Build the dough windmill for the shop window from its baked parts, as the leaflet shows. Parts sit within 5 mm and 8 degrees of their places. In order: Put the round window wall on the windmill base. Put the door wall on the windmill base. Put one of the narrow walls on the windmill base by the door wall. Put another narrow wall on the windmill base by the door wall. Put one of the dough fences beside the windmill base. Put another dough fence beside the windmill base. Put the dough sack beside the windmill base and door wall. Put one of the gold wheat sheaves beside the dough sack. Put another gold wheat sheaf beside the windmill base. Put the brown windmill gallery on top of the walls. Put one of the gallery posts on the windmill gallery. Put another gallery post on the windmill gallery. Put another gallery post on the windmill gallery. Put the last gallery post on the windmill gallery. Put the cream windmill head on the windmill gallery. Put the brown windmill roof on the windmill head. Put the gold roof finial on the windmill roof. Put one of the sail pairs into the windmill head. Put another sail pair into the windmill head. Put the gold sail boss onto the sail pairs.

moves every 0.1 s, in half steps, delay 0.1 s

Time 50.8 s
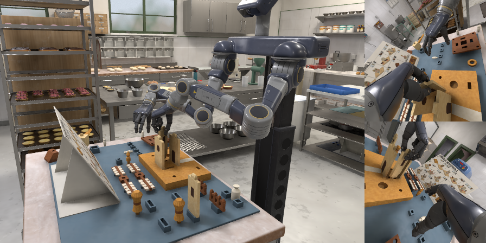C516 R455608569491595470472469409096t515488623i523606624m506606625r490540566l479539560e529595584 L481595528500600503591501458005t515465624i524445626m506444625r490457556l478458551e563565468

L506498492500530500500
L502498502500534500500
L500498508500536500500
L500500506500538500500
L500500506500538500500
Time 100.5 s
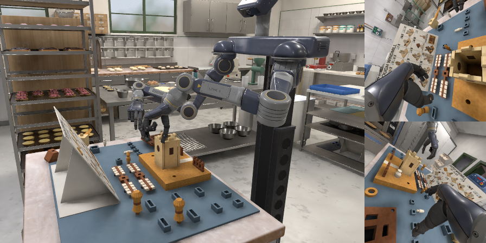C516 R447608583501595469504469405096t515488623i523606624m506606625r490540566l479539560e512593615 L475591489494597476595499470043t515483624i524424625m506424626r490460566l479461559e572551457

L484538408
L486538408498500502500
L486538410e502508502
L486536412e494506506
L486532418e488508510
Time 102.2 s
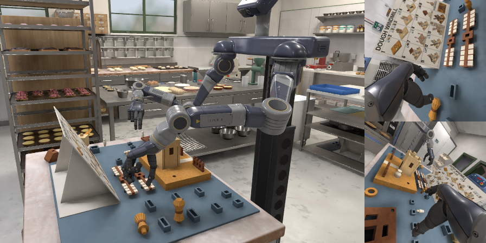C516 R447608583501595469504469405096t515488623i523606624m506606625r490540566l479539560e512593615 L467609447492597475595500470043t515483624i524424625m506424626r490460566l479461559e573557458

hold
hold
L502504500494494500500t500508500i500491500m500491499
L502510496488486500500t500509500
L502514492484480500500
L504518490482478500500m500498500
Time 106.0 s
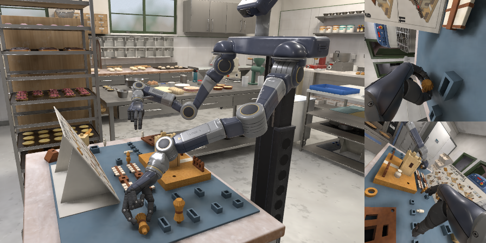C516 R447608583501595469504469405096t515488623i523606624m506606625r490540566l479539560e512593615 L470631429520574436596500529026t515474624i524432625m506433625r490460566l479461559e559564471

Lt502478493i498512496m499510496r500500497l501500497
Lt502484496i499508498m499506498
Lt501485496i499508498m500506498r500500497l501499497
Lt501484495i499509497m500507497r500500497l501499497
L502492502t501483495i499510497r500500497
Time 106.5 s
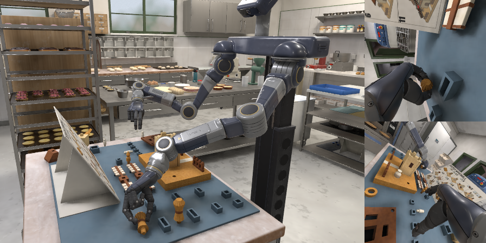C516 R447608583501595469504469405096t515488623i523606624m506606625r490540566l479539560e512593615 L470631429520574436596500529020t515471623i523435625m506436624r490460563l479461556e559564471

L502480502t501482495i499512497m500510497r500500497l500500498
L502472500t501483495i499511498r500500497l500500498
L504470500i499510498m500508498
L504478502t501485496i499508498m499507498r500499498l500499498
Lt500489497i499506498m499505498
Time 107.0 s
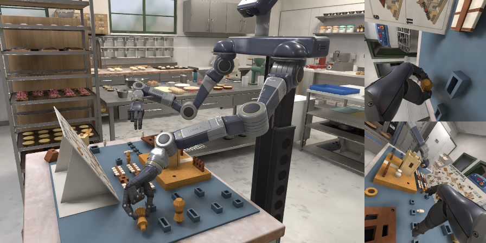C516 R447608583501595469504469405096t515488623i523606624m506606625r490540566l479539560e512593615 L470626430520574436596500529019t515471624i524437625m507437625r491460558l479460553e560563469

Lt500492498i499505499m499504499
L502498500t500494499i500503499m500503499r499499499l500499499
Lt500495499m500502499
L502492508500498504500t500496499i500502499r499498499l500499500
L504484524502492510500m500501499r500499500l500500501e500494498
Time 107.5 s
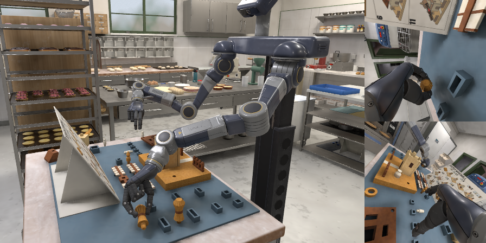C516 R447608583501595469504469405096t515488623i523606624m506606625r490540566l479539560e512593615 L470625430520574436596500529020t515472624i524437625m506437625r490459557l478459551e560562468

L504476542506486516500r500500501
L502468554510480522500t500493498i499503499m500503499r500500501
L502464560512478524500t500491498i499504499m500505499
L504462562510478526500t500490497i499505498m500506498r500499499
L504462564510478526500t500489498
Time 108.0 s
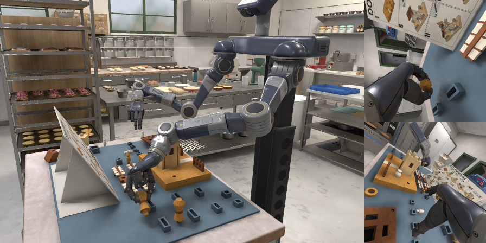C516 R447608583501595469504469405096t515488623i523606624m506606625r490540566l479539560e512593615 L470619441515581443590513543019t515471624i524437625m506437625r490458557l478458552e562562467

L504464564512476524500i499506499m500506498l500500499
L502464564512476524500e484500512
L502462564510478526500t501490497i500505499
L504462564510478526500t501493498i500503499m500504498
L506464564510478524500t500496499i500502500m500503499
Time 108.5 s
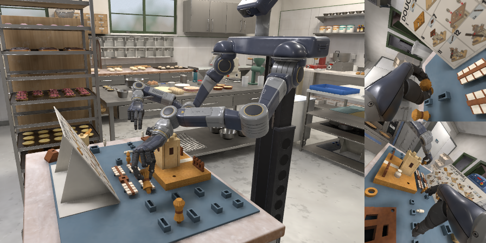C516 R447608583501595469504469405096t515488623i523606624m506606625r490540566l479539560e512593615 L470609459505589454573528562018t514471624i524438625m507437625r490457556l478458551e560564470

L504464564510478524500t500497500i499501500m500502500r500500501l501500501
L504464564512476526500t500498500m499501500r500501502l501501502
L504464564512476526500t500499500i500500499r500501503l501501503
L504464564510478526500m500501499r500501503l501501503e470498530
L504464564510478524500t500500499r500501503l500501503
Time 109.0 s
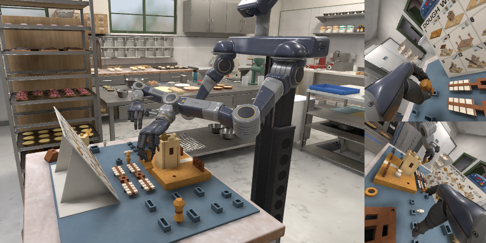C516 R447608583501595469504469405096t515488623i523606624m506606625r490540566l479539560e512593615 L470599477491593464549536580020t514472624i523437625m506437625r490458558l478459553e555567476

L504464564510478524500i500500501r500501503l500501503
L504466566512478526500t501498500i500501501
L504466564512478526500t501494499i499503499m500503499l501500500
L504464564510476526500i499503499m500502499r500499498l501499498
L504464564510476526500t500496499
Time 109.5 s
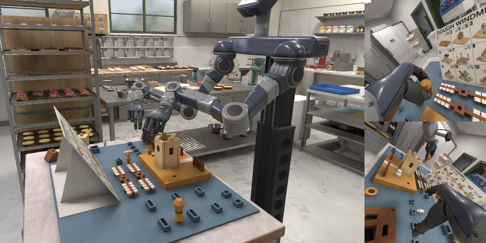C516 R447608583501595469504469405096t515488623i523606624m506606625r490540566l479539560e512593615 L470590495475592470522535591019t515472624i524438625m507437625r490459562l479461556e548568486

L502466560510482524500i500502500m500502500e480516560
L504474544508486518500e500554582
L506484530506488512500e510560586
L506488524504488510500e508540574
L504482530504488514500t500498500i500501500e504524572
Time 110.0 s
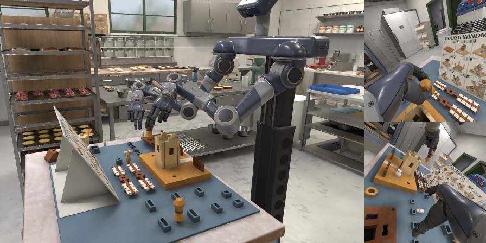C516 R447608583501595469504469405096t515488623i523606624m506606625r490540566l479539560e512594615 L469582510463589473500529596019t515472624i524438625m507438625r490458560l479460554e545576505

L504474546506484520500r500501501l500500501e504518590
L504468560510480524500t500499500m500501500e503510606
L506468566510478526500r500501502l500501502e503498606
L506466566510476526500i500500499e503486598
L506466564510476528500r500500502l500500502e504478592
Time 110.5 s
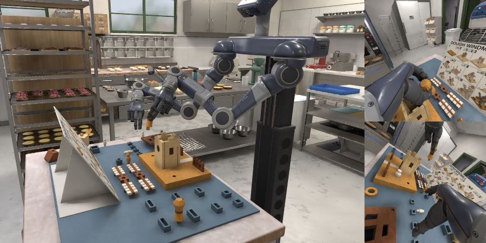C516 R447608583501595469504469405096t515488623i523606624m506606625r490540566l479539560e512593615 L469575523451583472479520596020t514473624i524438626m507438625r490459562l479460556e546580530

L506476564510478526500e506476582
L504498564510478526500l500500501e508480564
L504526556510480524500t501499500i500500501r500500501e514490550
L504564536506486516500e530510540
L504592518504494508500i500501500e536524522
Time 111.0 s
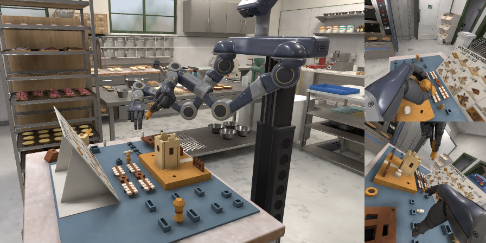C516 R447608583501595469504469405096t515488623i523606624m506606625r490540566l479539560e512594615 L469573541439572468457503590020t515473624i524437625m507438625r490459564l478460558e549575550

L504602506e530530502
L502600500t500499500m500500499l501500501
L502596498
L504586498
L504568500
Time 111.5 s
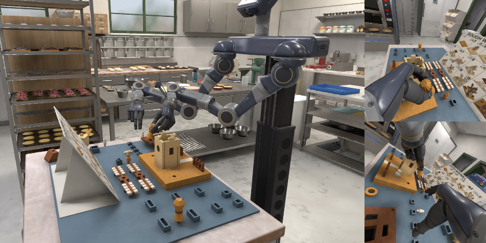C516 R447608583501595469504469405096t515488623i523606624m506606625r490540566l479539560e512593615 L469599543437571467454500589020t515473625i524438625m507437625r490459564l479461558e556582552

L504546500
L504522498
hold
hold
hold
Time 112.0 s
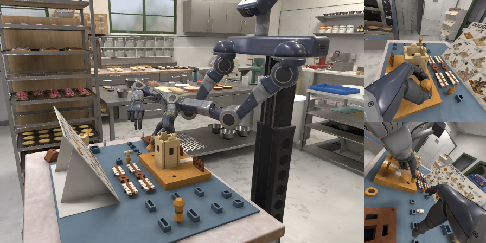C516 R447608583501595469504469405096t515488623i523606624m506606625r490540566l479539560e512593615 L469611543437571468454500589020t515473625i524438625m507437625r490459564l479461559e558584551

hold
hold
L504496498
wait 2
Lt500498499r500500501
Lt501488497i499505499m499505499r499500500l500500499
Lt502475492i498511497m499511496r500500498l500500498
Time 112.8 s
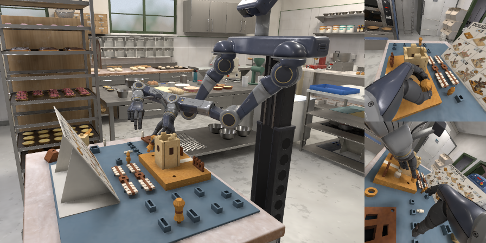C516 R447608583501595469504469405096t515488623i523606624m506606625r490540566l479539560e512593615 L469610543437571468454500589020t515473624i524438625m507437625r490459565l479461559e558584551

Lt504464484i497518493m499517492r500500497
Lm499517492r500500497l500500498
L502498498500500498500t504467485i497518493m499517492r500500497l501500498
L502498498502502494500t503470487i497516494m499516493r500500497l501499498
L502498498504504492500t503472488i498515494m500515493l501499498
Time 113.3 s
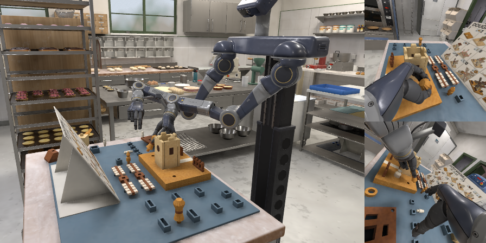C516 R447608583501595469504469405096t515488623i523606624m506606625r490540566l479539560e512593615 L469610543438571468454500589014t515468623i524439625m505439625r490459561l479461556e558584551

L502496498504504492500t502475490i498514495m501513494r500499497l500500498
L502496496504504492500t502478492i498512496m501512495l500500498
L502496496504502490500t501481494i498508498m501511496r500499498l500500498
L502498498504502490500t500489497i498505499m500507497r499499498l500499498
L502498498504504490500t500490497i499505498m500507497
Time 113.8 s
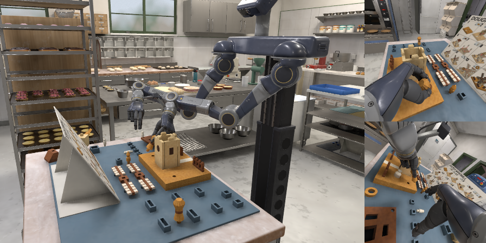C516 R447608583501595469504469405096t515488623i523606624m506606625r490540566l479539560e512593615 L469610542443577472457501590013t515468624i524440625m506438625r490459557l479460552e557583551

L502496496504504492500t500491498i499503499r499499499
L502496496504504492500t500490497r500499499l500499500
L502498498504504492500t500488497i499504499m500508497
L502498498504504490500
L502496498504502490500
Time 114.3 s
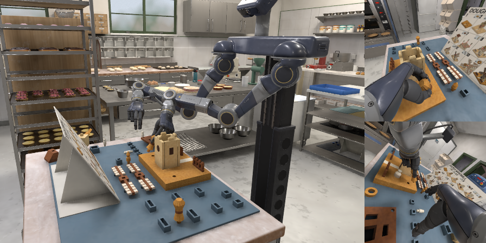C516 R447608583501595469504469405096t515488623i523606624m506606625r490540566l479539560e512593615 L469610542449583477461501592014t515469624i524441625m506439625r490457556l478458551e555582550

L502496498504502492500
L502498498504504492500
L502498498504504492500t499489497
L502496498504504490500
L502496496504504490500
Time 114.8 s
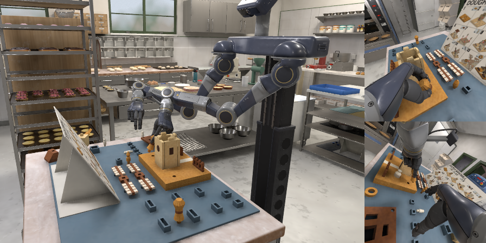C516 R447608583501595469504469405096t515488623i523606624m506606625r490540566l479539560e512593615 L469610542456588482464501593014t515469624i524441625m506438625r490457556l478458551e554580550

L502498496504502492500
L502498498504502492500t500490497i499503499
L502496498504504490500
L502496498504504490500
L502498498504504492500
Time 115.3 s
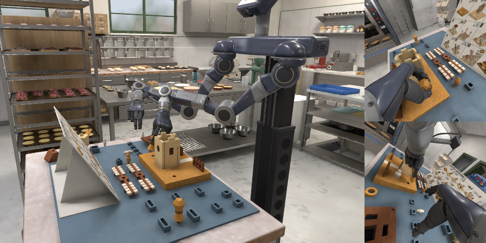C516 R447608583501595469504469405096t515488623i523606624m506606625r490540566l479539560e512593615 L469610542464592487467501594014t515469624i524441625m506438625r490457556l478458551e551578550

L502498498504504492500
L502498496504504490500t500488497i499504499
L502498496504502490500
L502498498502502494500
hold
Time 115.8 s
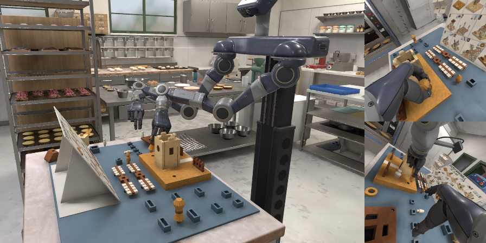C516 R447608583501595469504469405096t515488623i523606624m506606625r490540566l479539560e512593615 L469610542472596491470500595014t515469624i524441625m506438625r490457556l478458551e549575550

Lt499490497i499503499
hold
Lt499491497
L502500498502500496500
L500502498502500490500t500490497
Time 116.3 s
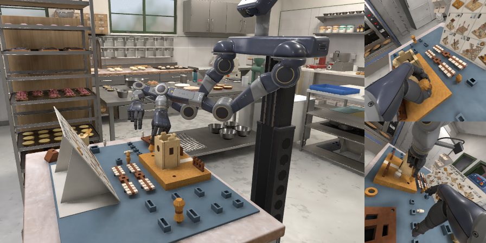C516 R447608583501595469504469405096t515488623i523606624m506606625r490540566l479539560e512593615 L469610542473596492470500596015t514470624i524441625m506439625r490457556l478458551e549575550

L498502498502500488500t500488497m500508496
L500504498502500486500t500487496i499504499m500509496
L500504498502500486500
L500504498502500486500
L498504500502500486500
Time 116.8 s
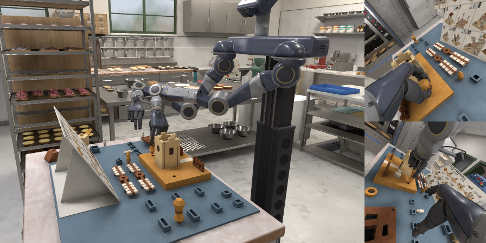C516 R447608583501595469504469405096t515488623i523606624m506606625r490540566l479539560e512593615 L468612542486599493470502596014t514469624i524441625m506439625r490457556l478458551e544568550

L498504498502500486500
L502500498
L506498500500500498500
hold
hold
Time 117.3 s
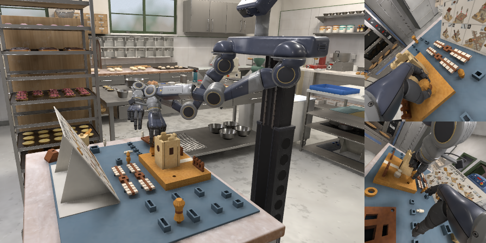C516 R447608583501595469504469405096t515488623i523606624m506606625r490540566l479539560e512593615 L468613542494600494471504596014t514469624i524441625m506439625r490457556l478458551e538558549

hold
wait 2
L506498496
hold
hold
L506500498
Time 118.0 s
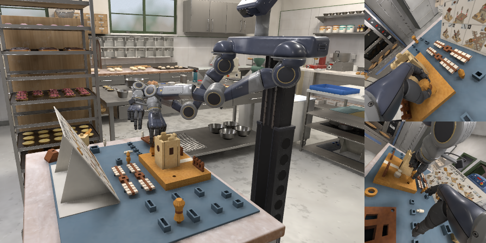C516 R447608583501595469504469405096t515488623i523606624m506606625r490540566l479539560e512593615 L468613541494600494471504596014t514469624i524441625m506439625r490457556l478458551e539559549

L506500498498500500500
L504500498496500500500
L504500498496500500500
L504504498
L506510498
